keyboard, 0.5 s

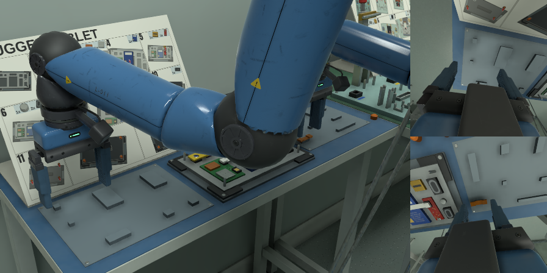R 231 446 932, 0 100 0, 78 0 63, 54. L -214 420 640, 0 100 0, 78 0 63, 94. Base. Camera 487, 0 45 89, 100 0 0

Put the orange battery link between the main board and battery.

R> f14
